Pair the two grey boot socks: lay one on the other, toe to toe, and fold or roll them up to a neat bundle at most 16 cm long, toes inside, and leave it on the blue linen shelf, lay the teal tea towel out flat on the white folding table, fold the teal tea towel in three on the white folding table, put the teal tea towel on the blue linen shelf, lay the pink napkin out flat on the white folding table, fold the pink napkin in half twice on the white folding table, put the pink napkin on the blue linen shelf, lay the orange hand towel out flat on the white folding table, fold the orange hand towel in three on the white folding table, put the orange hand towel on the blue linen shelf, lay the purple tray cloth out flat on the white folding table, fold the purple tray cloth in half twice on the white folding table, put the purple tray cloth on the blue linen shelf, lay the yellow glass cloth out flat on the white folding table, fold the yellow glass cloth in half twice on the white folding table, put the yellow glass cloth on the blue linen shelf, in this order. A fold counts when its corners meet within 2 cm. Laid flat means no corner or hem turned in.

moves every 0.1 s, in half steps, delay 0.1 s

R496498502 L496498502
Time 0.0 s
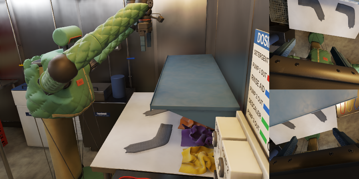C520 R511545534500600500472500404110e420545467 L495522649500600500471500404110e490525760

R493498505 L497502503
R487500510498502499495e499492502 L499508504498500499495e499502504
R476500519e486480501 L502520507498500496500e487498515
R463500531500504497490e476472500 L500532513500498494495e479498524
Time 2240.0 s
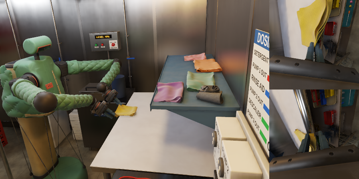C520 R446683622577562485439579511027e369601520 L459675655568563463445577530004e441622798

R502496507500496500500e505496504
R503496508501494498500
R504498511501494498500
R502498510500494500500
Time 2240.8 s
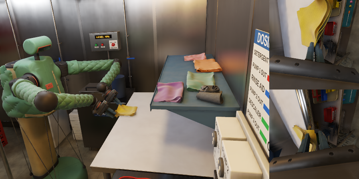C520 R448683626578562491439579507027e370600520 L459675655568563463445577530004e441622798

R500496506500494500500
R499496504500494500500
hold
R501498498500498500503
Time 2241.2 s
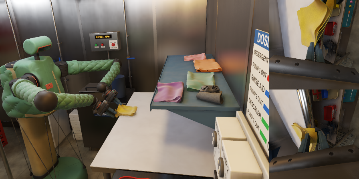C520 R448683627579562494438579504027e370600520 L459675655568563463445577530004e441622798

R501500498
R500502500500498500497
R500502500
R500500497
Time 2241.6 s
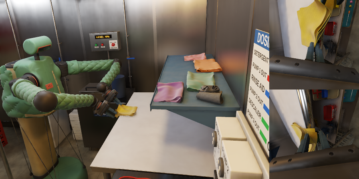C520 R449683627578562495438579503030e370600520 L459675655568563463445577530004e441622798

hold
R498498499501500498504
hold
hold
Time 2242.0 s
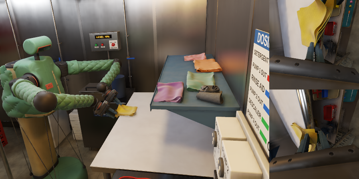C520 R449684627579562496439579503024e369600520 L459675655568563463445577530004e441622798

hold
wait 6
R500500500
R503502500e506498505
R503502500
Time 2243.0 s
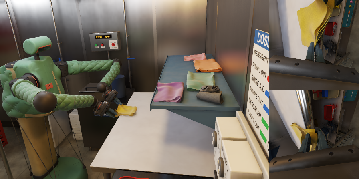C520 R449684627579561496439579503024e369601519 L459675655568563463445577530004e441622798

R504500501
R504500501
hold
R500500500
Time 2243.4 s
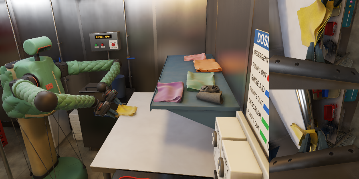C520 R451685627579561496439579503024e370600520 L459675655568563463445577530004e441623798

R499498502500500500497
hold
hold
hold
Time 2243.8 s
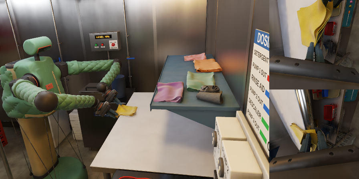C520 R451685627579561496439579503021e370600521 L459675655568563463445577530004e441623798

R498498499500500500495
hold
R497498500500500500495
hold
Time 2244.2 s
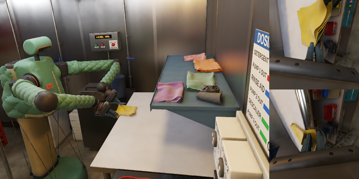C520 R451685627579562496439579503011e370600520 L459675655568563463445577530004e441623798

R497498500500500500497
hold
R498496499498500499497
hold
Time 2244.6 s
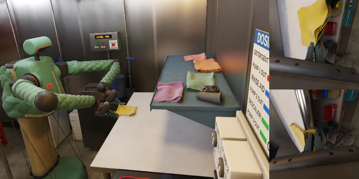C520 R451685627579562496438579503002e370601521 L459675655568563463445577530004e441623798

R497498500500500500504
R497498500
hold
R497496500500500500495
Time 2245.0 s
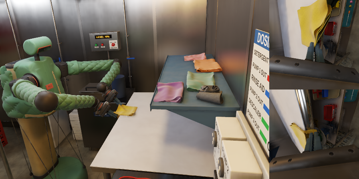C520 R451685627579562496439579503002e370600521 L459675655568563463445577530004e441623798

hold
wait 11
R498496499
R497494497
R494492498
